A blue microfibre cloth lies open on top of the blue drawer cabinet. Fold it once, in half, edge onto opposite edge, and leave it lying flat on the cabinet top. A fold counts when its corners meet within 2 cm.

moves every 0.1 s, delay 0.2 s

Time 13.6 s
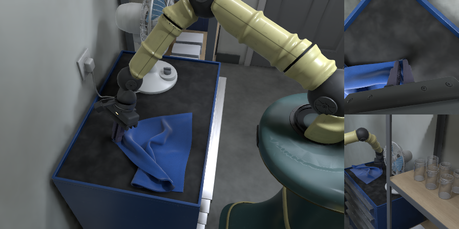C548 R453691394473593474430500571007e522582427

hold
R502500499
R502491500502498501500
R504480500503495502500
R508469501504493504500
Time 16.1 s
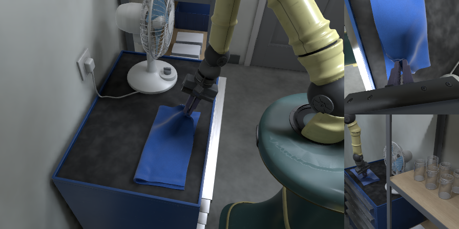C548 R514681416465593485407468516007e545549424

hold
hold
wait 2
R504504500
R508508500
R510510501
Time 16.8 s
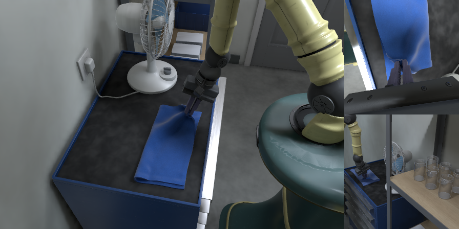C548 R515681416466593485407468516007e544549424

R511510501
R510509500
R509508500500500500521
R506503500
R502496500500500500540
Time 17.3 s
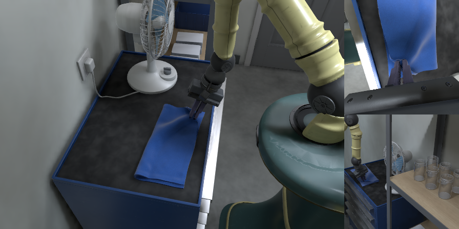C548 R520687417466593485407468516007e540554425

R500493500500500500527
R500491500
R500481499
R500470497
R499462494
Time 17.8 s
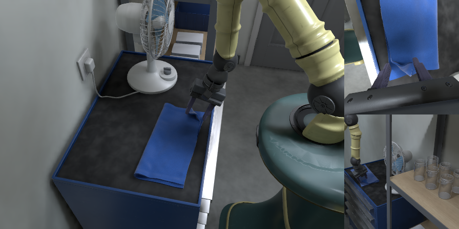C548 R521684417466593485407468516055e545549424

R498459491
R498462490
R498468490e529477485
R497471490e514477472
R496469486
